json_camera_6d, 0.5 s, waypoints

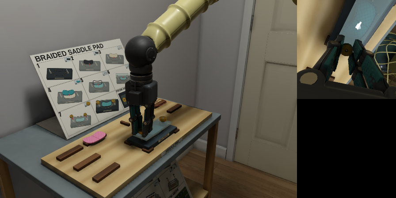R -19 86 812, 1 92 38, 90 16 -40, 21. Camera 460, 0 -93 -37
{"arm": {"position": [-0.019, 0.086, 0.812], "rotation": [0.433, -0.349, 0.831, 0.902, 0.160, -0.402], "gripper": 0.021}}

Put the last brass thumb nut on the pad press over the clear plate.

{"arm": {"position": [-0.019, 0.086, 0.812], "rotation": [0.107, -0.381, 0.918, 0.994, 0.038, -0.100], "gripper": 0.035}}
